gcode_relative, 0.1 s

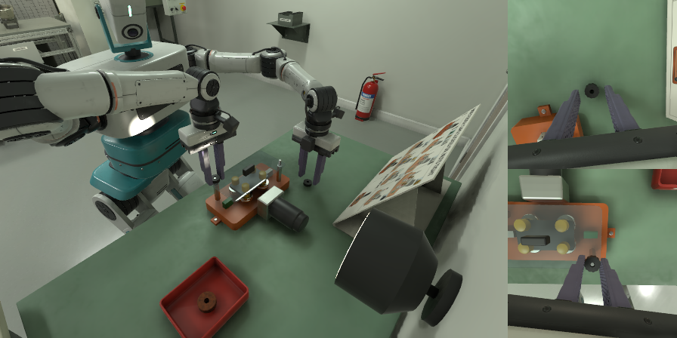R 359 -90 116, 0 0 -100, -41 -91 0, 27. L 571 113 40, 0 0 -100, 95 -32 0, 44. Base. Camera 692 -508 575, -35 69 -64, 89 45 -1

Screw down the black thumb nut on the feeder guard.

T1 G91 G1 X0.0 Y0.0 Z0.0 A0.0 B0.0 C-8.4 S23.9
